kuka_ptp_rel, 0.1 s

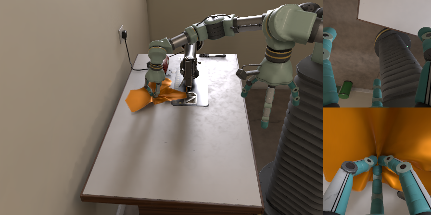R joints 62 66 -72 51 -121 82 6, 474 -675 19, 10 -11 -99, -70 70 -15, 1, tips 0 -8 148, 7 6 148, -8 5 148. L joints 112 4 -94 69 -108 117 -63, 525 -34 324, 0 0 -100, 0 -100 0, 142, tips 0 82 147, 71 -41 147, -71 -41 147. Torso joints 330. Camera 1141 318 829, -46 -65 -60, -79 62 -6

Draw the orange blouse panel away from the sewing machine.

R: PTP_REL {A1 0.08, A2 -0.69, A3 0.35, A4 -0.75, A5 -0.55, A6 -1.61, A7 0.85}
R: GRIP(34.4)
